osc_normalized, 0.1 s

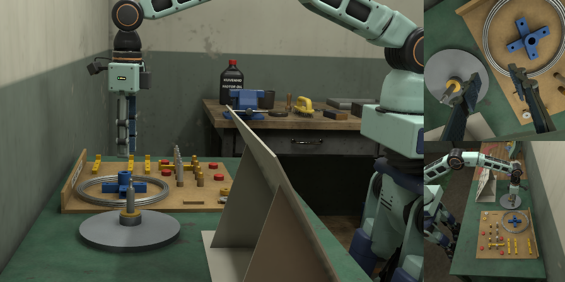R 698 43 1000, 0 1 -100, -18 -98 -1, 54. Base. Camera 640 1147 1249, -12 -97 -21, -99 11 4

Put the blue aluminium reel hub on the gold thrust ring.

[0.009, -0.088, -0.012, -0.005, -0.003, -0.028, 0.22, 0.000, 0.000, 0.000]
